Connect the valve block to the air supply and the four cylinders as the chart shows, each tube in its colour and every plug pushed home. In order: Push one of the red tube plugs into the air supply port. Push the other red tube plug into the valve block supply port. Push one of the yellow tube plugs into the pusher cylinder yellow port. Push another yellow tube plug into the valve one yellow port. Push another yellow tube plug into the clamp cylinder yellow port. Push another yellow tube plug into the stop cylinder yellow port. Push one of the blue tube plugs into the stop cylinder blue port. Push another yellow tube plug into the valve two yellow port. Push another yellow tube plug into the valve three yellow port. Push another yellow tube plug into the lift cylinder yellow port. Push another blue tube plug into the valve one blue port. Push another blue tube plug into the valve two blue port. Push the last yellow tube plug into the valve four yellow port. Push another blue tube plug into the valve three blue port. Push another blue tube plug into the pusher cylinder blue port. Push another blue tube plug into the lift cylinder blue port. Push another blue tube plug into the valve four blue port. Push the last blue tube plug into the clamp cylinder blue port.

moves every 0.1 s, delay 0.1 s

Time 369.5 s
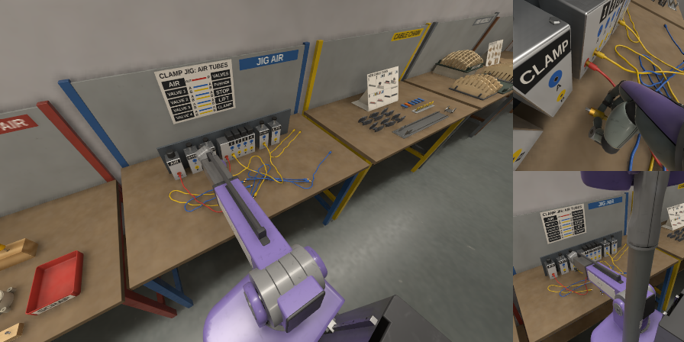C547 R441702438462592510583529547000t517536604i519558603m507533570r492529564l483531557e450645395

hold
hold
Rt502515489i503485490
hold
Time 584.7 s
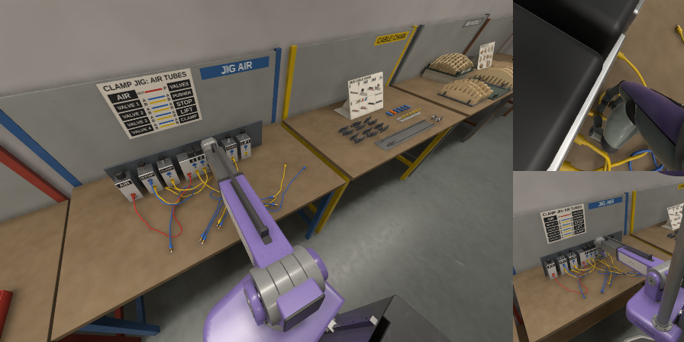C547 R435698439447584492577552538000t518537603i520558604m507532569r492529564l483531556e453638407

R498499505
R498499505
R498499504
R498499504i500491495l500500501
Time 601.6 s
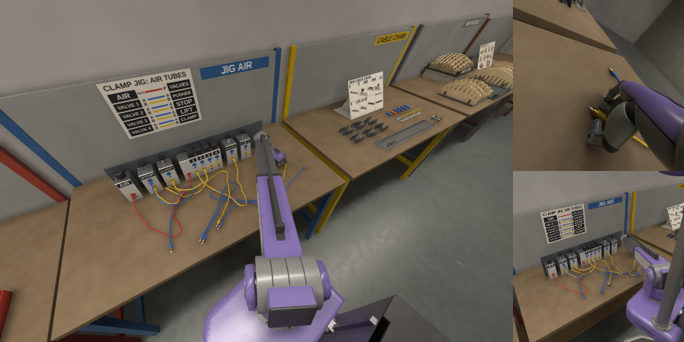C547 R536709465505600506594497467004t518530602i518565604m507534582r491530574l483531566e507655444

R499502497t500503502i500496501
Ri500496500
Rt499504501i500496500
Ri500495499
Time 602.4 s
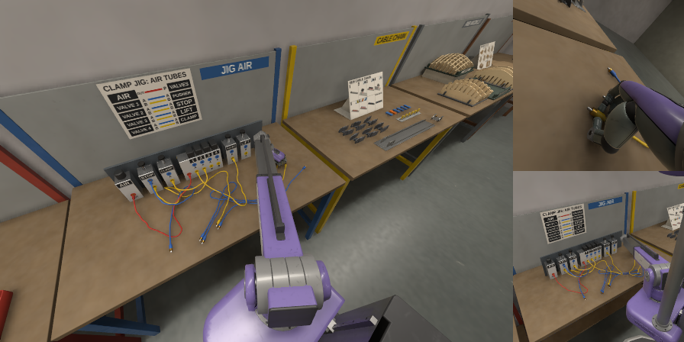C547 R536709465505600506594497467000t518534603i519559604m506536586r491531578l482532570e507655443

Rt501514493i503486490m501498496r500499496l502499496
Rt501515493i503484490m500498496r500499496l502499496
Rm500498496r500499496l502500496
Rm500498496r500499496l501499496
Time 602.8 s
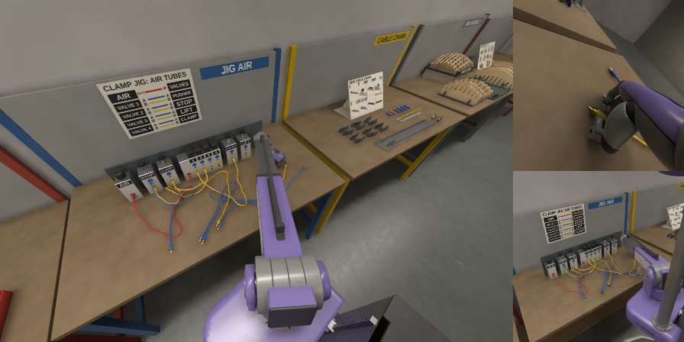C547 R536709465505600506594497467000t518536603i519558603m506533581r491530574l484531564e507655443

R501499499m500499496r500499496l501499496
R500493499m500499496r500499496l500499497
R499483496i503484489m500499496r500499496
R496471492501498501500t502515491m500499496r500499496l500501498
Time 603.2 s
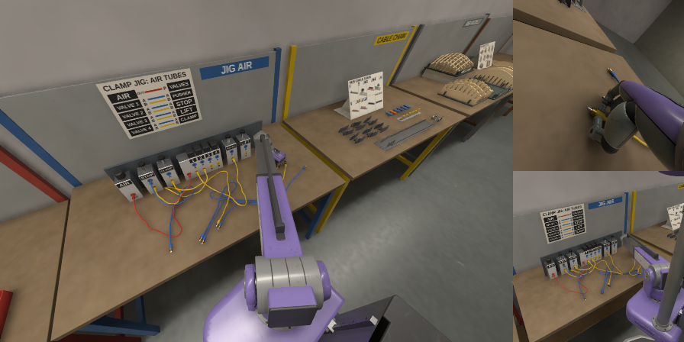C547 R536707465505600505594497467000t518536604i519558604m507532576r492529570l484530560e507653443

R492462483502497502500
R488458473502495504500m500500497r500500496l500501499
R484457465502493505500
R483458461503492506500
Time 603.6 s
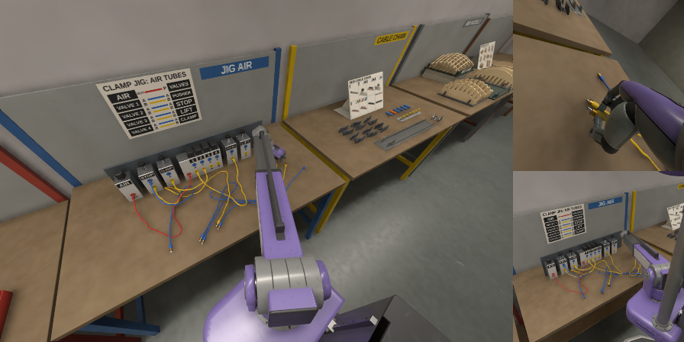C547 R531692456501600508596502473000t518536604i519558604m507531573r492529566l483531557e505639431

R481459461503492506500t502515490m500501498r500500497l500500499
R477461461503492506500
R469467462503491507500
R462477465503489509500
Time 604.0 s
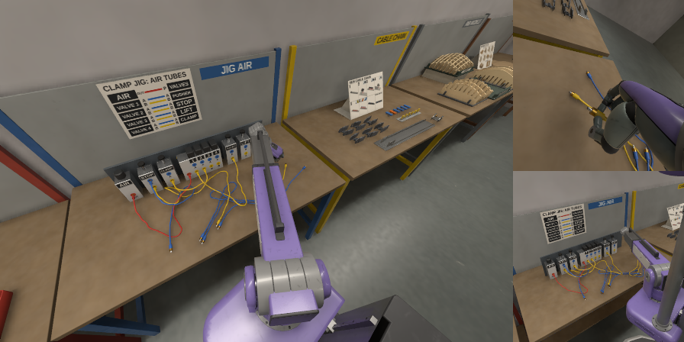C547 R522678442492599512598510484000t518536604i519558604m507532571r492528565l483531556e501625412

R455488469503488510500
R450498474502488510500
R448503478502488510500
R448504479502487511500
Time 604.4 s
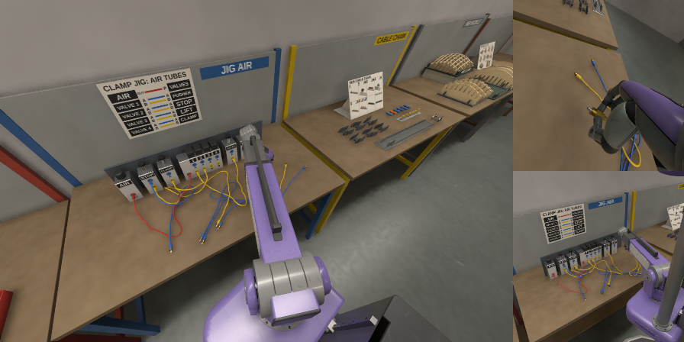C547 R504676432478597513597522500000t518536604i519558604m507532571r492528565l483531556e493621397

R448504479502488511500
R447505478501488511500
R446509479501488511500
R447514481500488511500
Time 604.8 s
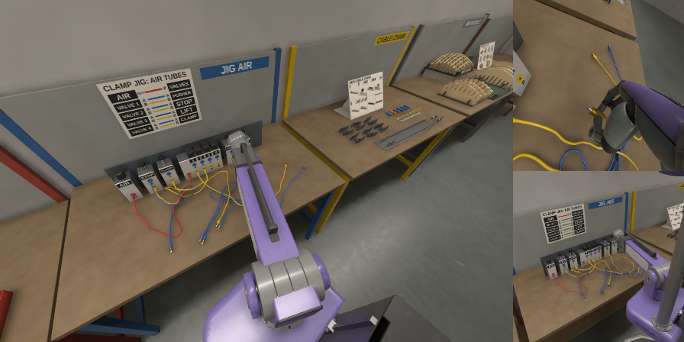C547 R484678424464593511593535516000t518536604i519558604m507532571r492528565l483531556e484621387

R448520484500489511500
R448526487499489510500
R450529490499490510500
R452532493498490509500
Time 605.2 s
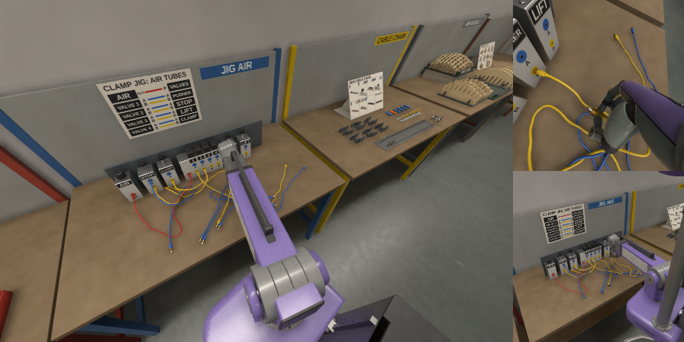C547 R464686418451587504584546528000t518536604i519558604m507532571r492528565l483531556e475628382

R455530502499490508500
R457527514499490506500
R462522523499491504500
R469517527499492502500
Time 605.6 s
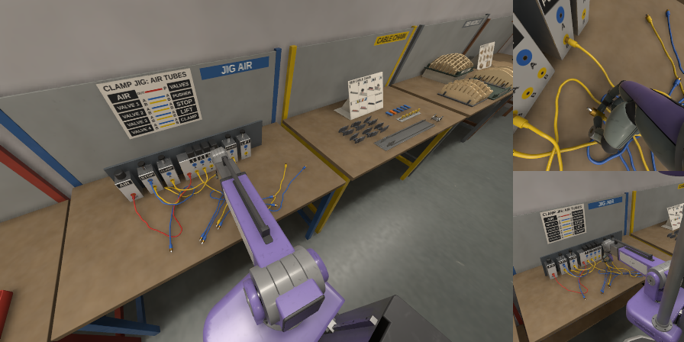C547 R447696422445583496576552537000t518536604i519558604m507532571r492528565l483531556e465637387

R478511525500494501500
R485507520
R491504513501498501500
hold
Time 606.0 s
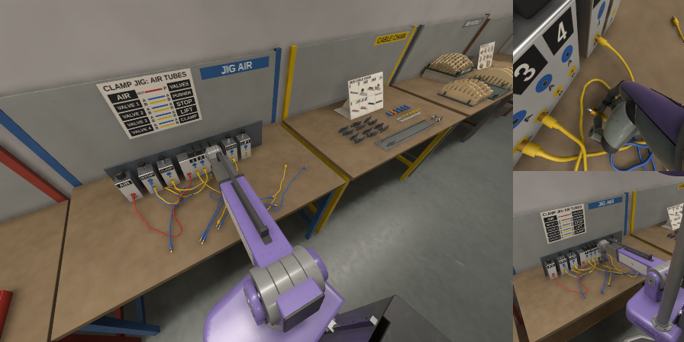C547 R440700429444583493574553542000t518536604i519558604m507532571r492528565l483531556e460640395

R500500502500500500500
R501499500
hold
hold
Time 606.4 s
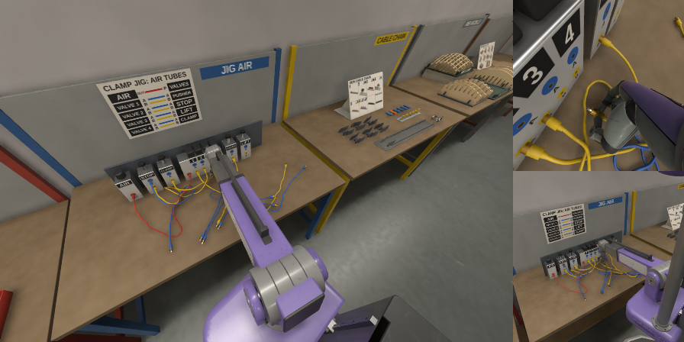C547 R440700430444583493574553542000t518536604i519558604m507532571r492528565l483531556e459640396

hold
hold
hold
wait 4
Rt503515489i503485490m500500499r500501498l501500501
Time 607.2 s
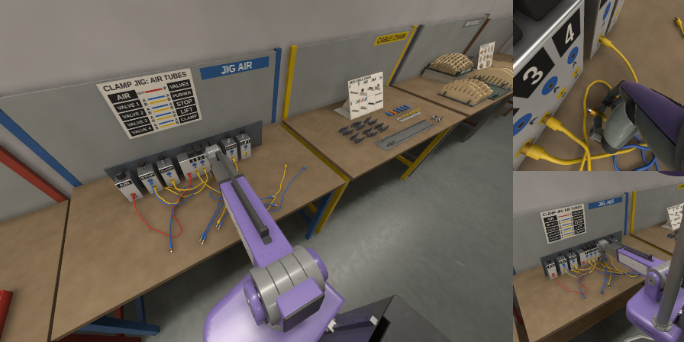C547 R440700430444583493574553542000t518536604i519558604m507532571r492528565l483531556e460640396

hold
hold
hold
hold
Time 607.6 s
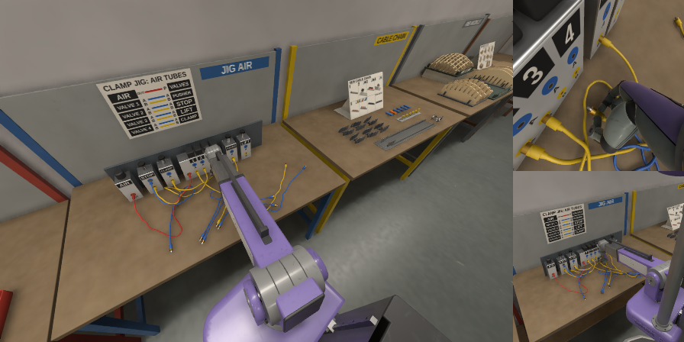C547 R440700430444583493574553542000t519536604i519558604m507532570r492529564l483531556e460640396

hold
hold
hold
hold
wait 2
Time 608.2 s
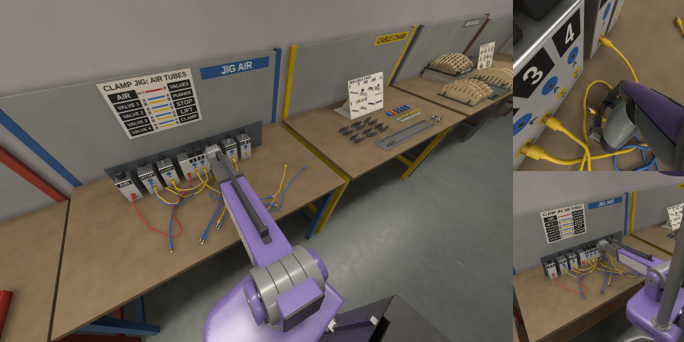C547 R440700430444583493574553542000t519537603i519558604m507532570r492529564l483531556e460640396

hold
hold
hold
hold
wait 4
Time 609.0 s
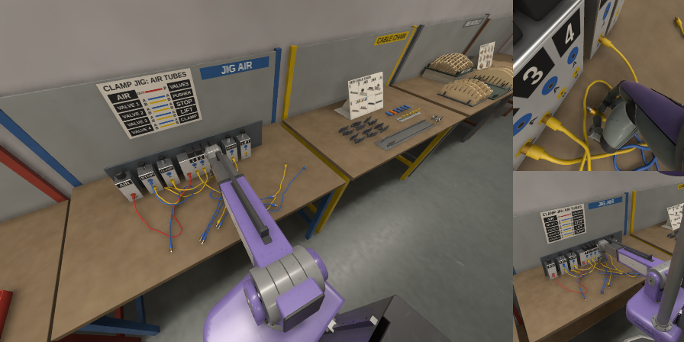C547 R440700430444583493574553542000t520537603i519558604m507532570r492529564l483531556e460640396

hold
hold
hold
hold
hold
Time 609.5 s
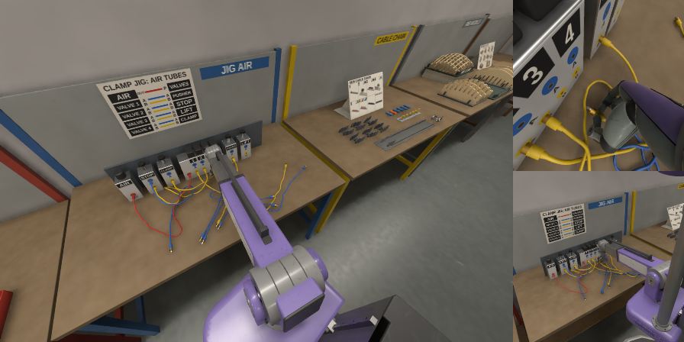C547 R440700430444583493574553542000t520537604i519558604m507532570r492529564l483531556e460640396

hold
hold
hold
hold
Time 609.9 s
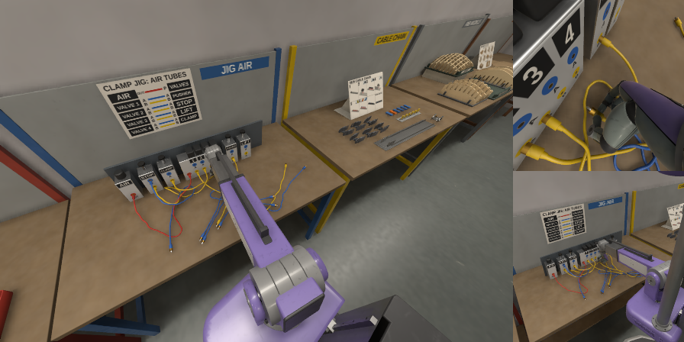C547 R440700430444583493574553542000t520537604i519558604m507532570r492529564l483531556e460640396

hold
hold
hold
hold
hold
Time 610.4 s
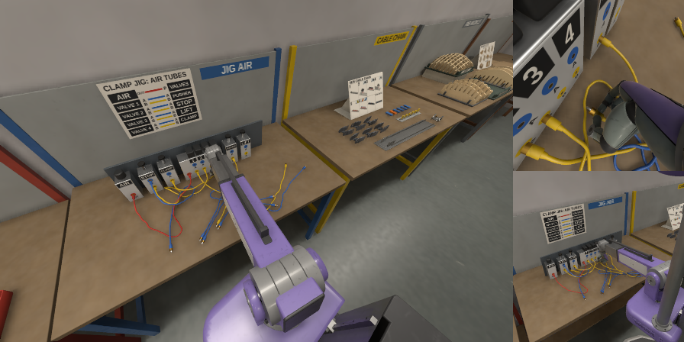C547 R440700430444583493574553542000t520537604i519558604m507532570r492529564l483531556e460640396

hold
hold
hold
Rt499515489
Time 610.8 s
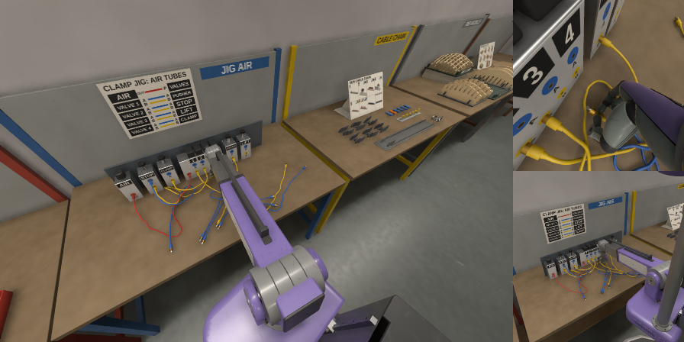C547 R440700430444583493574553542000t520537604i519558604m507532570r492529564l483531556e460640396

hold
hold
R497497507496497498500
R493495515492495496500
